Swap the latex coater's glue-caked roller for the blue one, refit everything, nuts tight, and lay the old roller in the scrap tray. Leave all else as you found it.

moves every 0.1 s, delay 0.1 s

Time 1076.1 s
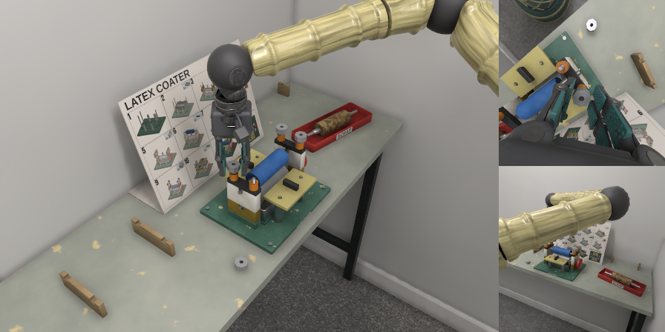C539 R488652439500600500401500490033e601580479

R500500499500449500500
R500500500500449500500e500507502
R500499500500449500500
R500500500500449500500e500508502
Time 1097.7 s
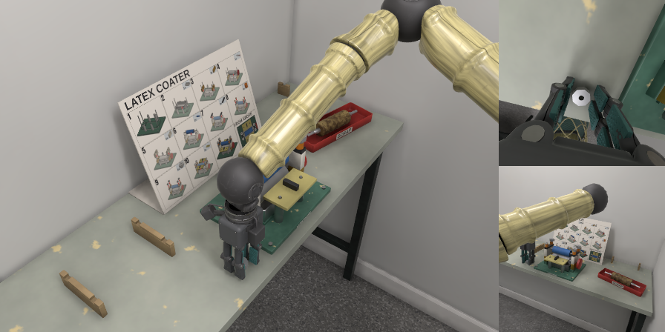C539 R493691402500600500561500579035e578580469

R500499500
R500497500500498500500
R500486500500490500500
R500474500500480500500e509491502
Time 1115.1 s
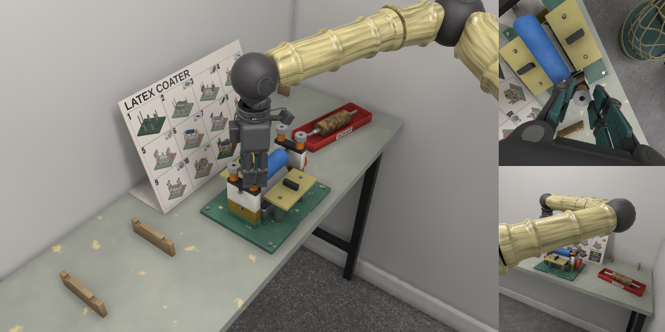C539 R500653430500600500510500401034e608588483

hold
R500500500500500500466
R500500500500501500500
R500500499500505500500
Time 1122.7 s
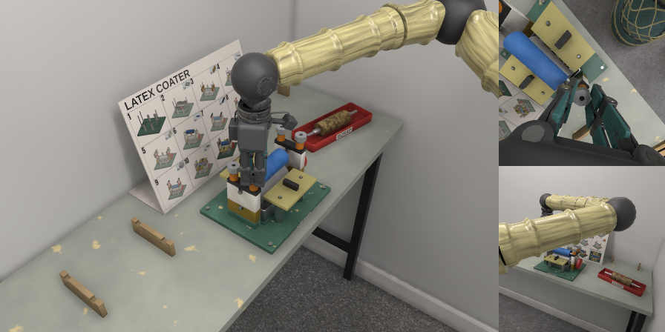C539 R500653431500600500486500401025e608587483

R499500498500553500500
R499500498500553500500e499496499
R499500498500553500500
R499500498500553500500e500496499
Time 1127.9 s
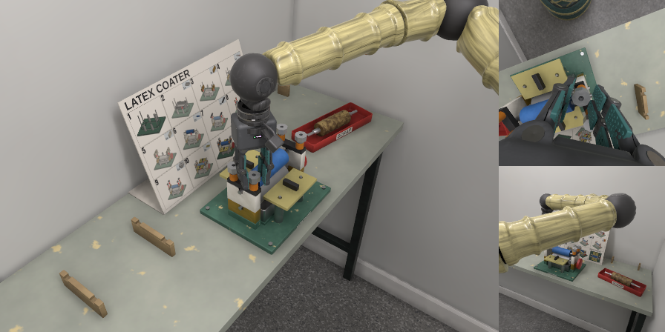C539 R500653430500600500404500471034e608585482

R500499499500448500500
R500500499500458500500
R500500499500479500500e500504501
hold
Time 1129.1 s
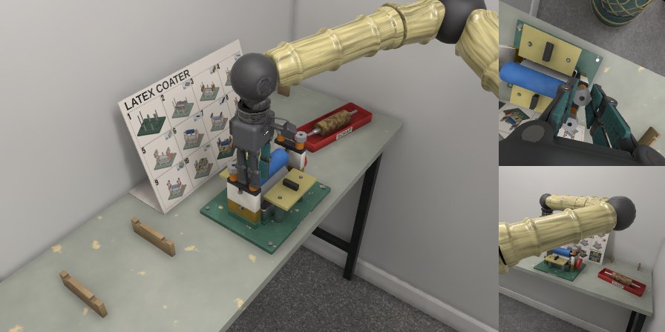C539 R500653431500600500441500420024e608586482

R499500498501552500500e499496499
R499500498501552500500
R499500498500552500500e500495499
R499500498500552500500
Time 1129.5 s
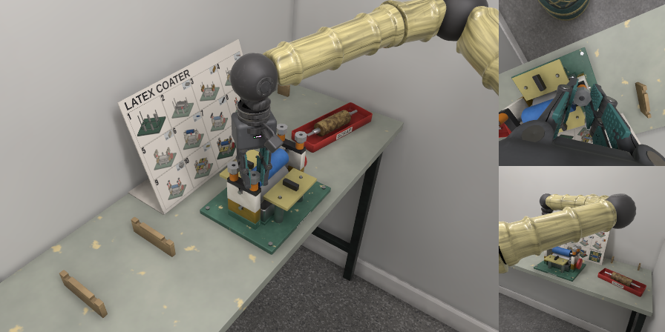C539 R500653431500600500401500483024e608584482

R499500498500552500500e500496499
R499500498501552500500
R499500498501552500500e499496499
R499500498500552501500
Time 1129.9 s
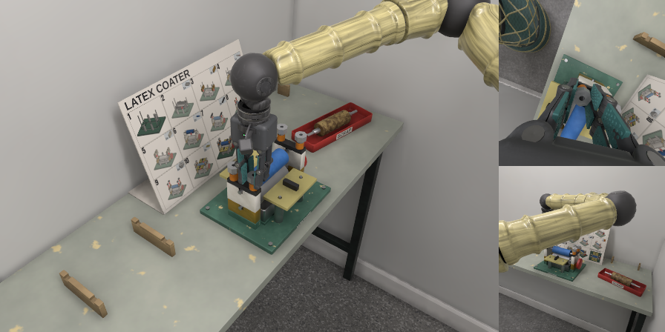C539 R500653431500600500418501557024e608582481

R499500499500552501500
R499500499500552500500e499494498
R499500499501552500500
R499500499501552500500e499494498
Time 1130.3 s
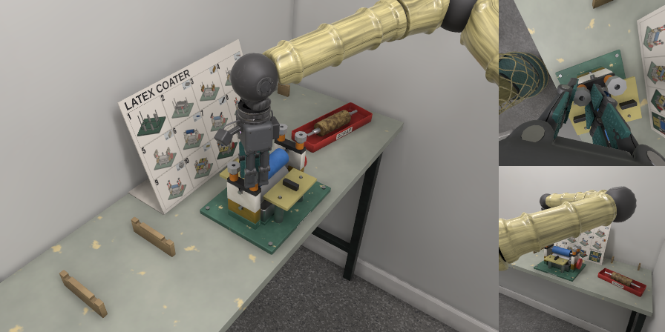C539 R500653431500600500482501598024e608580481

R499500499501552500500
R499500499501551500500e499494498
R499500499501551500500
R499500499501552500500e499493498
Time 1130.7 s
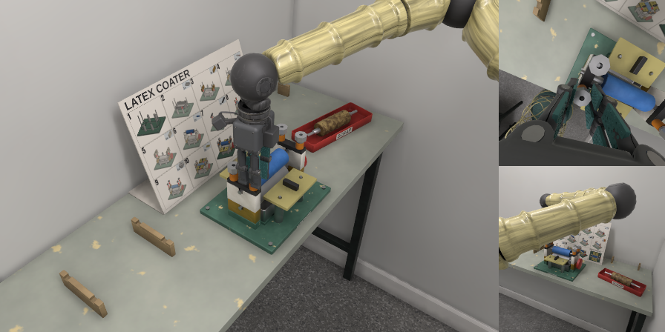C539 R500653431500600499547500588024e608577480

R499500499501552500500
R499500499501552500500e499492497
R499500499501552500500
R499500499501553500500e499492497
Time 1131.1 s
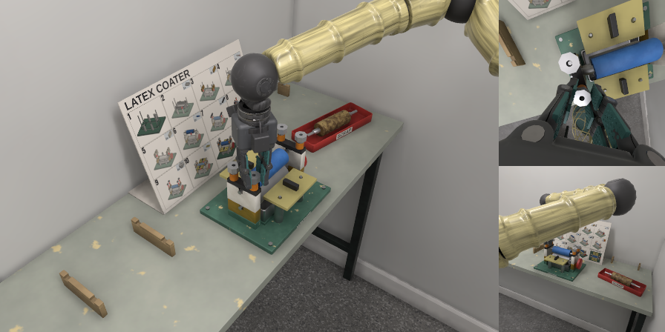C539 R500653430500600500598500521024e608574479

R499500499500547500500
R499500499500528500500
hold
hold
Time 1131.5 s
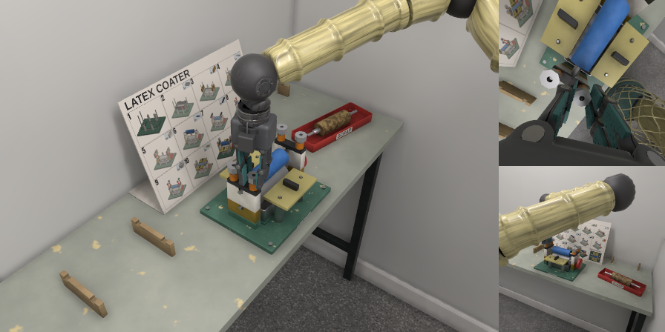C539 R500653430500600500594500465025e607571477

R499500499500503500515
R499500499500503500511
hold
hold
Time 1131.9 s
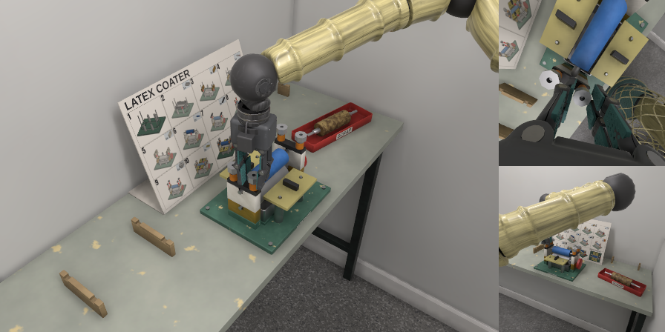C539 R500653430500600500592500461037e607570477

hold
R500488500
R500472499e506493499
R500473499
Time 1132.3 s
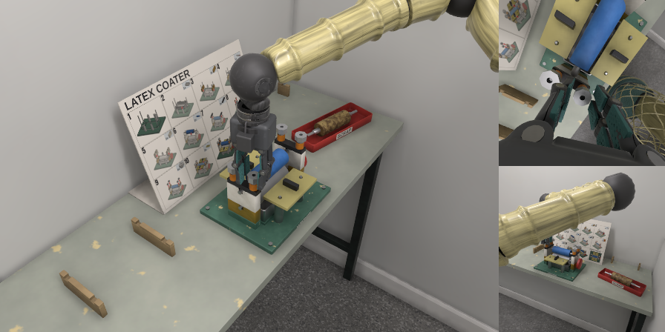C539 R499652431501600500592499460036e607570477

R501487499
R500499500500500500500
R499501500
R500500499
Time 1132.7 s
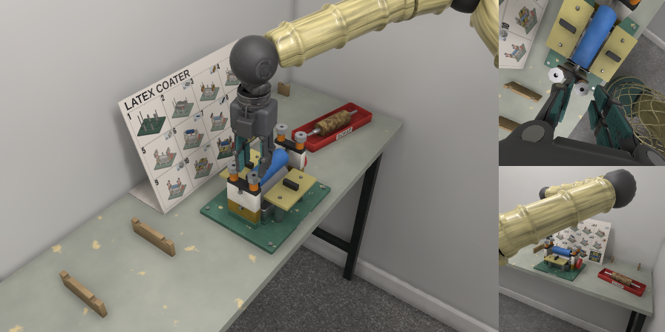C539 R500645430500600500592500460036e609568477

hold
hold
hold
hold
R501481499500494500540
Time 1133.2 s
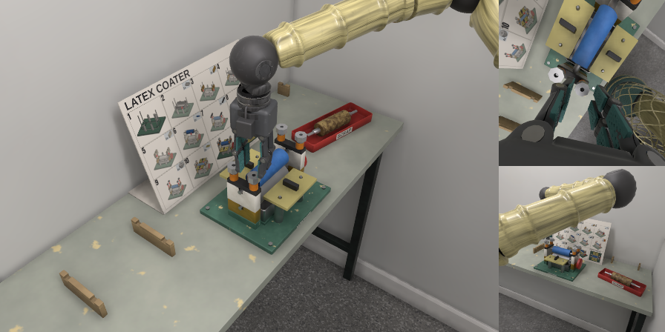C539 R500645430500600500592500460036e609568477

R503462497500488500540e507490498
R509451494500486500540e512488498
R517452490500485500540e516489499
R528460485500485500535e522492501
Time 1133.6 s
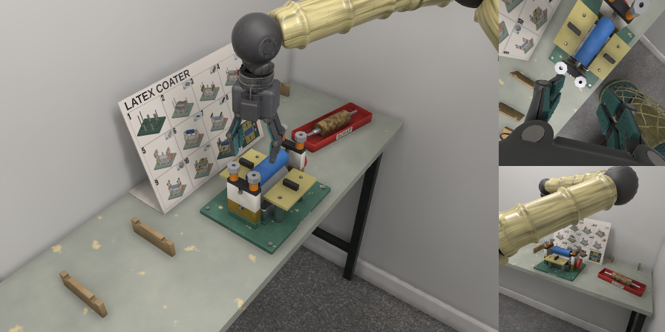C539 R501632429500600500596500473077e612564476

R537471480500486499500e526496503
R537484480500486499500e523501504
R530493484500486499500e518504504
R517499491
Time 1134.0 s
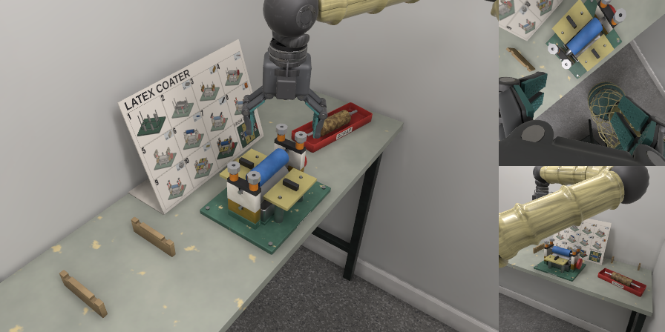C539 R515618422499600500600501495112e622563477

hold
hold
hold
R500500499500499500500
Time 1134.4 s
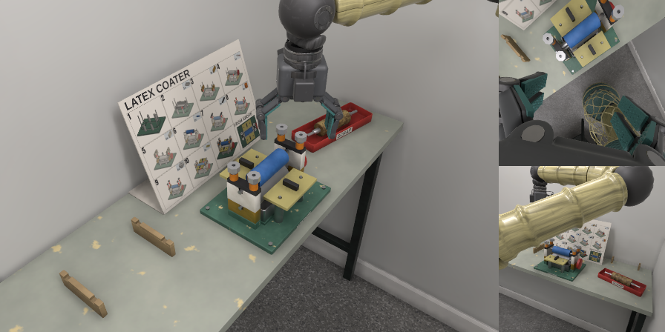C539 R520618420500600500600500502112e625563478

hold
R500500500500500500500
R500500499
hold
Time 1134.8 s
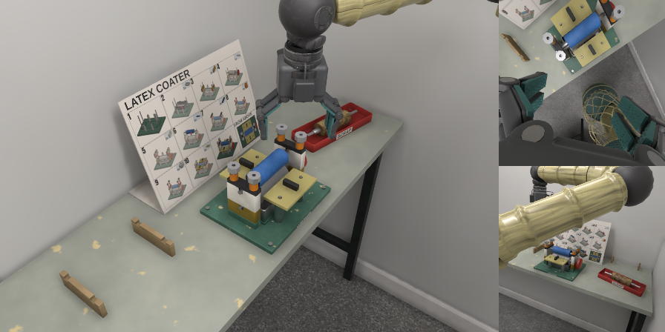C539 R520618420500600500600500503112e625563478

R500499499
hold
hold
hold
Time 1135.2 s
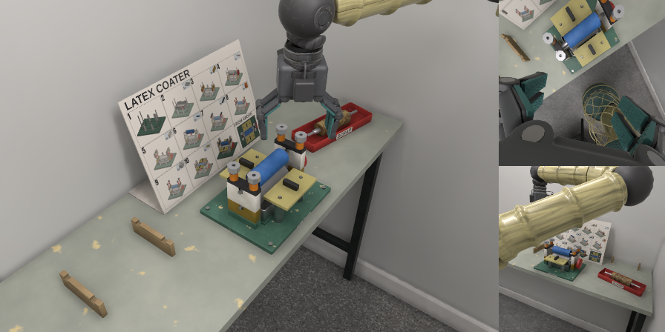C539 R520618420500600500600500503112e625563478

hold
hold
hold
hold
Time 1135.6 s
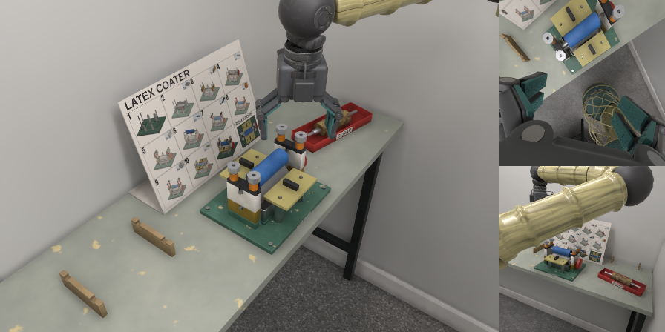C539 R520618420500600500600500503112e625563478

done
